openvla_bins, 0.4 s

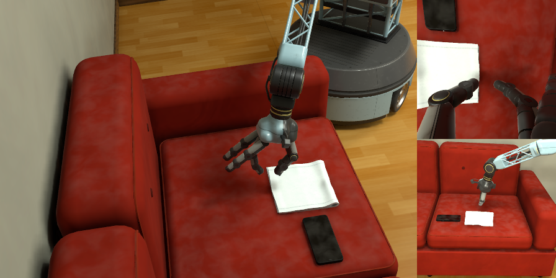R 180 85 1527, -11 86 49, -99 -5 -13, 31, tips 0 -28 176, 30 125 157, 0 26 179, -30 124 157. Camera 1551, -9 -74 -67

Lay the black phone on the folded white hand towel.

128 128 128 128 128 128 255 128 81 127 128 103 143 128 173 127 128 104 143
